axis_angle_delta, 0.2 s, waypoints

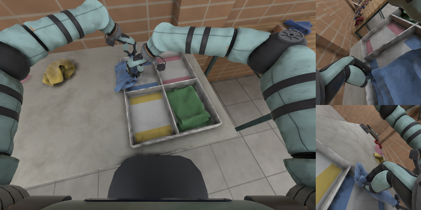R 532 103 82, 0 15 -99, 0 99 15, 0, tips 12 34 103, 14 47 104, 3 46 104. L 667 138 81, -6 8 -99, -56 82 10, 0, tips 13 -37 103, 21 -46 105, 4 -45 105. Base. Head 0 49. Camera 193 1 450, 46 0 -89, 0 -100 0

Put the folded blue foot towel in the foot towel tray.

right position: 0.4 -1.4 -0.7; rotation: 1.00 0.05 -0.04 1.1; gripper: 0.0; thumb: 0.4 2.0 -0.9; index: 0.2 -1.4 -0.6; middle: 0.0 -0.6 -0.3
left position: 0.4 -1.5 -0.8; rotation: 0.99 0.11 0.03 1.0; thumb: 0.2 -1.8 -0.9; index: -0.4 1.4 -0.6; middle: 0.0 0.7 -0.3
base: 0.0 0.0 0.0
